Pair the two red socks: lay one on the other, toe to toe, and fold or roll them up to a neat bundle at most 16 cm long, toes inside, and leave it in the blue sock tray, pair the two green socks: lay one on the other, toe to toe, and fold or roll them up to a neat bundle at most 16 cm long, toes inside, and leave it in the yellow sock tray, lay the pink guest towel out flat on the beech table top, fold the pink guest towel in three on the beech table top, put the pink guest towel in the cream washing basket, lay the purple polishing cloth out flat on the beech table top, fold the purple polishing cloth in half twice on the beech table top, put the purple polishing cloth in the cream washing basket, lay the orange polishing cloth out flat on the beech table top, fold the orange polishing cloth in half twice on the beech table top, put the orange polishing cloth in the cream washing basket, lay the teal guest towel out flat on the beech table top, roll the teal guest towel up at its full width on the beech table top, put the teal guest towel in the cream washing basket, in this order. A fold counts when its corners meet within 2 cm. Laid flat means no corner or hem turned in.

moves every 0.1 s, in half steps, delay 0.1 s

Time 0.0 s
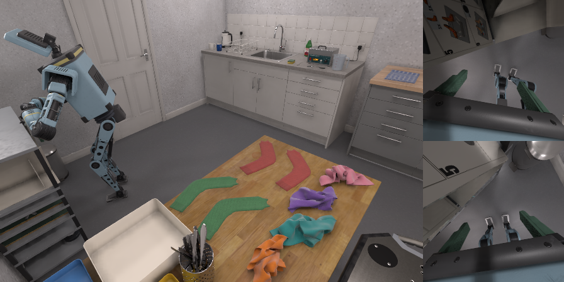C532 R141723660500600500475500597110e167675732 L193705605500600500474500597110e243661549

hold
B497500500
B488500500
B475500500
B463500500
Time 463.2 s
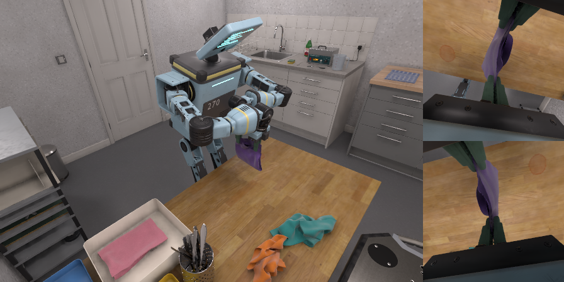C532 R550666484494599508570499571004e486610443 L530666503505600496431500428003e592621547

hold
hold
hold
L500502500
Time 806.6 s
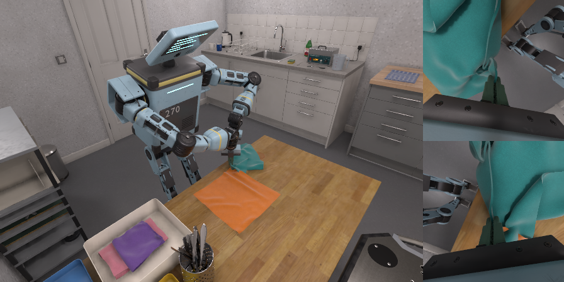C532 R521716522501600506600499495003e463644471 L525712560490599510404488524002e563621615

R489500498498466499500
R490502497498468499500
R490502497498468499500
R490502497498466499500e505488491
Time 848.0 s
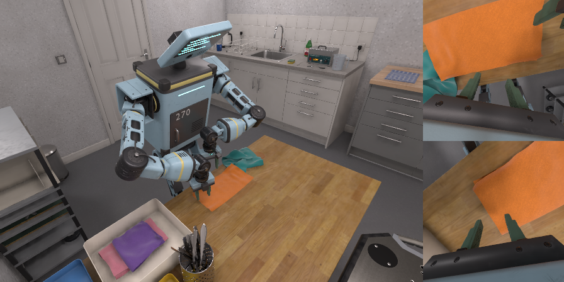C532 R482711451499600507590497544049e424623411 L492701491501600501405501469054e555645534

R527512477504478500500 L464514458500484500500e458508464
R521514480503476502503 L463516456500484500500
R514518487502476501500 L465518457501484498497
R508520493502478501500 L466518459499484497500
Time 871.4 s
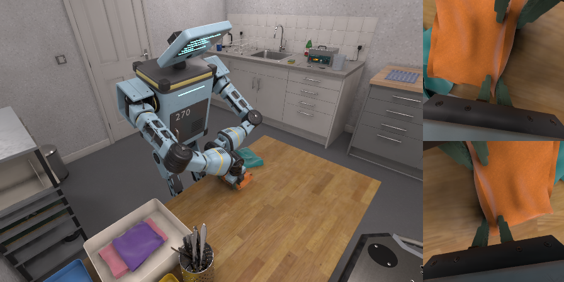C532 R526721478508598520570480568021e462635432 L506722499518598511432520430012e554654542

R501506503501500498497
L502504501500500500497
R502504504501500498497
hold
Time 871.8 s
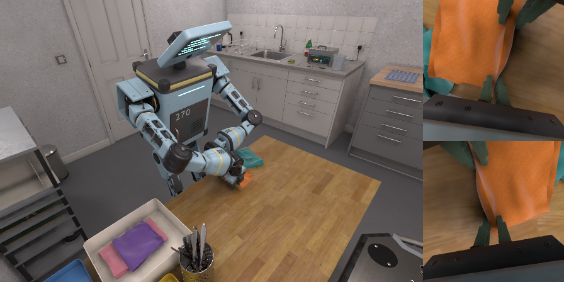C532 R526721478508598520570480568015e462635432 L506722499518598511432521430009e553654542

R502504504503500499497
hold
R502504501502500501497
hold
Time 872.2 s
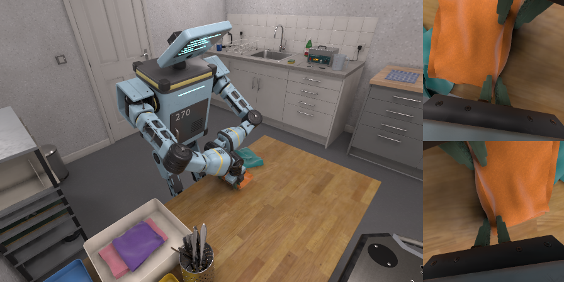C532 R526721478509597521570479568015e461635432 L506722499518598511432521430009e553654542

R502504501500500500497
hold
hold
R499502502 L501504503
R499500502 L501502503
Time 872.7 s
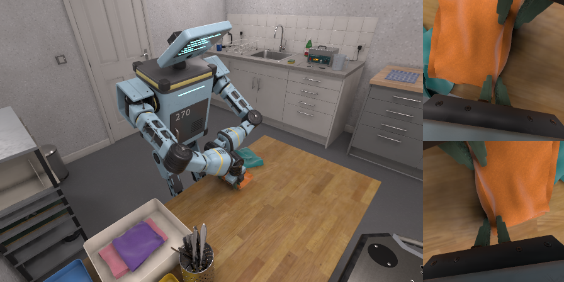C532 R526721478508597521570480568015e462635432 L506722499518598511432521430009e553654542

R500498500500500500497
L502502501500498500497
R500498500500500500497
L501504503500500500500
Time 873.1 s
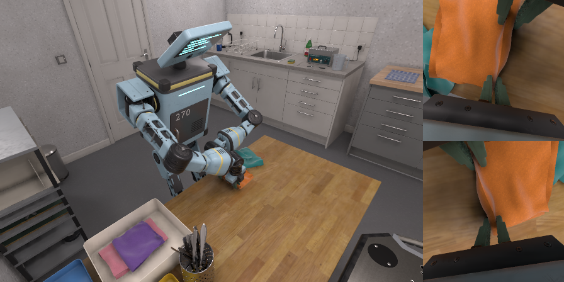C532 R526721479508597521570480568014e462635432 L506721499518598511432521429006e554654542

R499500497500500500497
hold
L500508500500500500506
hold
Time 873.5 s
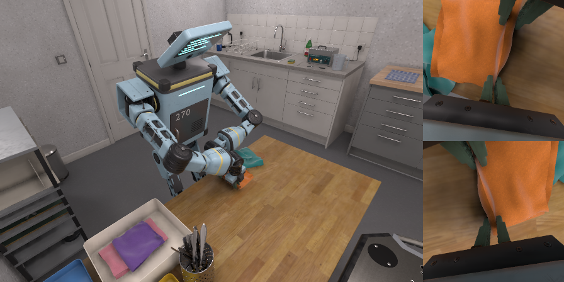C532 R526721478508597521570479568014e461635432 L506721499519598511432521429006e554654542

hold
L501506503499500502506
hold
hold
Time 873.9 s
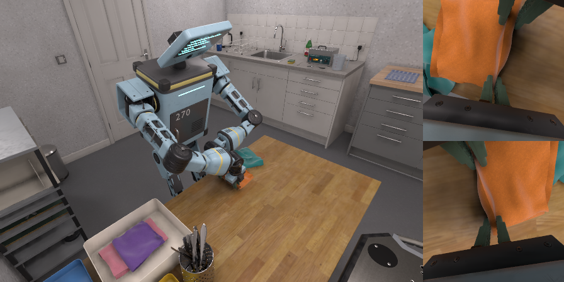C532 R526721478508597521570479568014e461635432 L506721499519598512432521429006e554654542

hold
R502500501500500500496
R502500501500500500505
R502498501
hold
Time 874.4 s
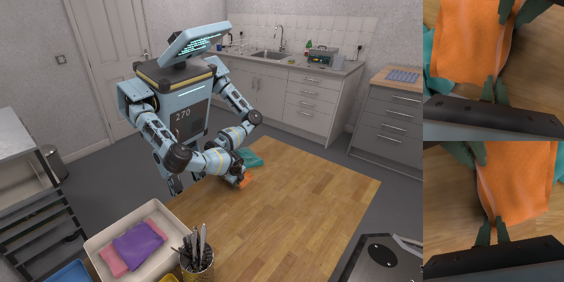C532 R526721479508597521570479568014e461635432 L506721499518598511432521429006e554654542

hold
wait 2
R498494496 L499498497
R496486491 L497490494
R494478487 L494484487
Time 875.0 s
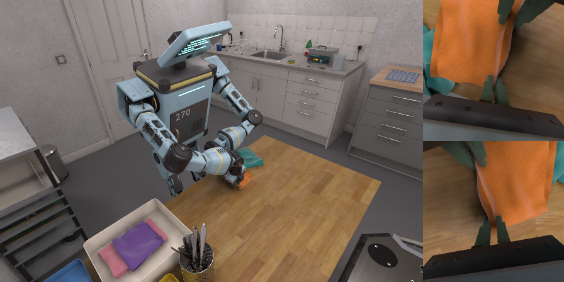C532 R526720478508597521570479568014e461634432 L506721499518598512432521429006e554654542

R493476484 L491480483500500500506
R491476483 L490474481
R490474481 L490472478500500500506e493484475
R490472478 L489470475
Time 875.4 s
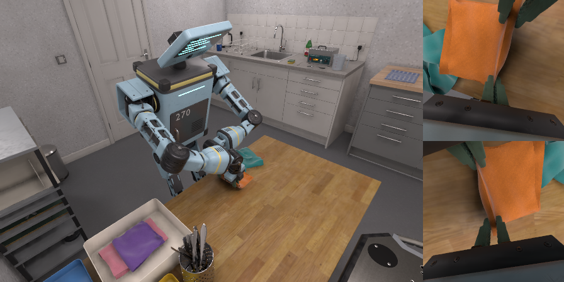C532 R524715475508597521570479568014e459631428 L505716496518598512432521429003e553653539

R489472475 L488470472
R487474474 L488472470
R489472468e481474477 L489472468
R489470468 L489472468
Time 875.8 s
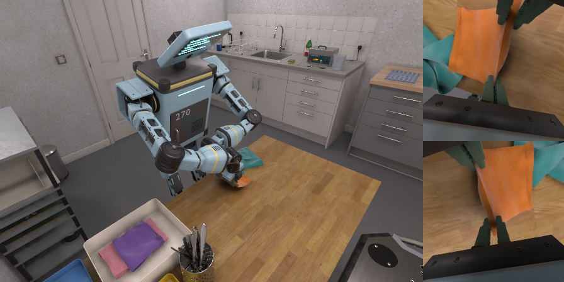C532 R522709470508597521570479568014e455627424 L502710490518598512432521429003e551650534

R489472468 L490472469
R489474471 L490474469e491472467
R492474470 L489478468e493462464
R492476470 L490478469
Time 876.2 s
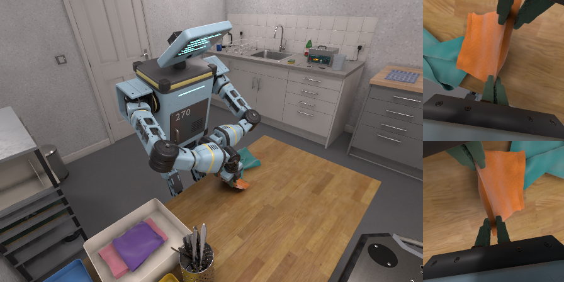C532 R520703463508597521570479568014e451622420 L500704483518598511432521429003e548646527

R492480470 L491478472
R493482473 L492480477
R493482475 L494482478
R495486481 L494484478e492480482
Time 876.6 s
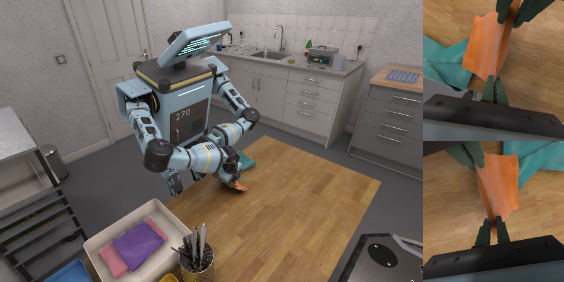C532 R518698457508597521570479568014e447619417 L498700477518598512432521429003e545641522

R496490484 L494488483
R499494490 L498492492
hold
hold
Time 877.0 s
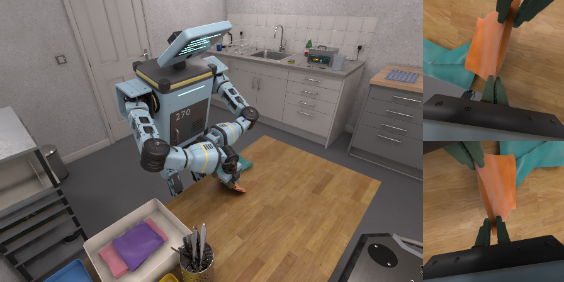C532 R517695453508597521570479568014e445618416 L497697474518598512432521429003e544638519

hold
hold
hold
hold
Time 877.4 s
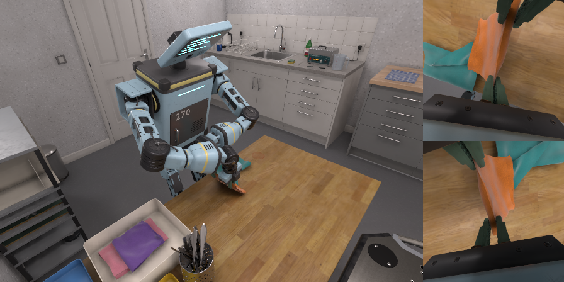C532 R517695454508597521570479568014e445618416 L497697474518598511432521429003e544638519

hold
hold
hold
hold
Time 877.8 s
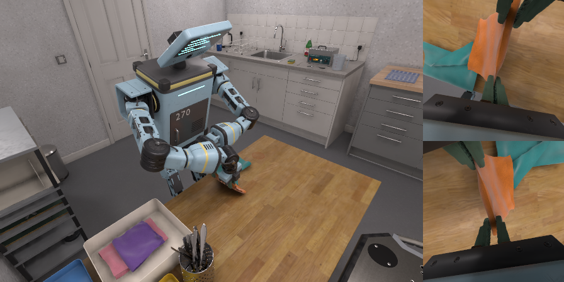C532 R517695454508597521570479568014e445618416 L497697474518598511432521429003e544638519

hold
hold
hold
hold
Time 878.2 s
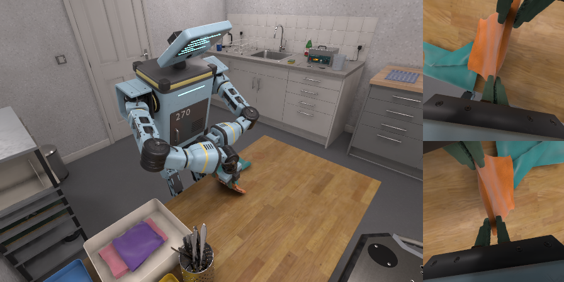C532 R517695454508597521570479568014e445618416 L497697474518598511432521429003e544638519

hold
hold
hold
hold
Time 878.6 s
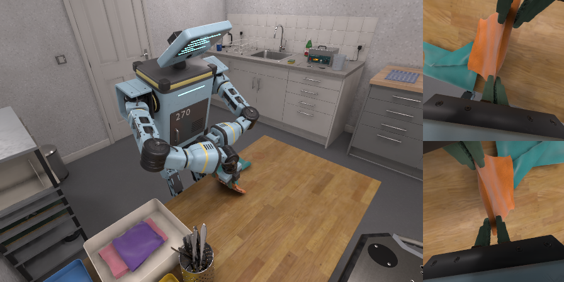C532 R517695454508597521570479568014e445618416 L497697474518598511432521429003e544638519

hold
hold
hold
hold
